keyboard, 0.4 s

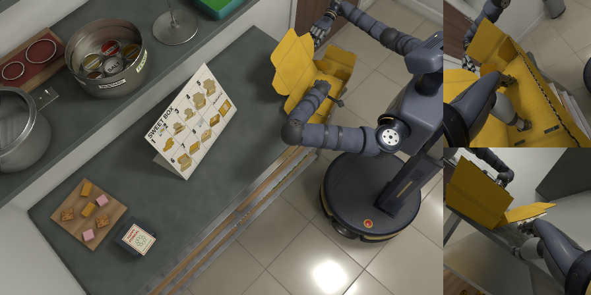R 344 1525 1323, -36 77 -52, -45 -63 -63, 52, tips 15 39 125, 21 106 124, 4 106 125, -13 107 121, -29 101 104. L 325 1556 1031, -15 98 10, -53 1 -85, 96, tips 16 8 122, 21 -105 124, 4 -107 125, -12 -106 122, -28 -104 102. Base. Camera 2392, -8 89 45, 100 9 0

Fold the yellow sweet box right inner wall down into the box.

R> a44 f2 s41 k3 q3 j2 x1 L> i1 j2 index 1 -1 -1 middle 1 1 0
